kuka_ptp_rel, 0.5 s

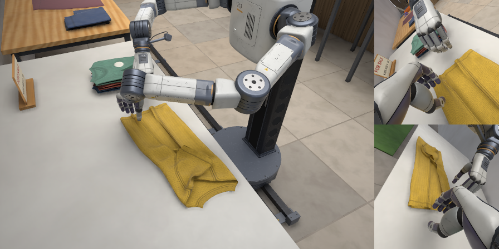R joints 80 33 -84 97 89 -52 -11, 546 -8 77, 2 4 -100, 31 95 5, 31, tips 15 24 125, 21 69 126, 4 70 125, -13 71 122, -28 72 109. L joints 76 29 -69 60 108 -78 -65, 640 124 80, 0 -4 -100, 4 100 -4, 31, tips 15 -24 124, 21 -70 126, 4 -70 125, -12 -71 121, -28 -72 109. Torso joints 613. Base. Camera 797 856 685, -32 -67 -67, -90 43 0

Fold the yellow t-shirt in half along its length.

R: PTP_REL {A1 -1.99, A2 -6.46, A3 0.69, A4 -6.62, A5 8.28, A6 -3.44, A7 -17.93}
R: GRIP(31.4)
L: PTP_REL {A1 -1.04, A2 -4.28, A3 -0.59, A4 -2.80, A5 -2.75, A6 4.98, A7 4.30}
L: GRIP(31.0)
SET_torso({t1 1.6})
